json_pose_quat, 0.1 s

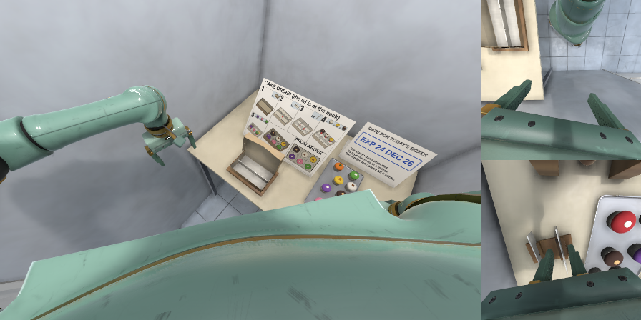R 86 -544 58, 5 -4 -100, 59 81 0, 28. L 412 140 246, -5 -2 -100, -42 91 0, 110. Base. Camera 85 -13 720, 47 -10 -87, -20 -98 0
{"right": {"position": [0.086, -0.544, 0.058], "rotation": [0.032, 0.308, 0.951, -0.012], "gripper": 0.028}, "left": {"position": [0.412, 0.140, 0.246], "rotation": [0.026, 0.215, -0.976, 0.005], "gripper": 0.110}, "base": [0.000, 0.000, 0.000]}

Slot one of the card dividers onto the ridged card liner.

{"right": {"position": [0.086, -0.544, 0.041], "rotation": [0.032, 0.308, 0.951, -0.011]}}
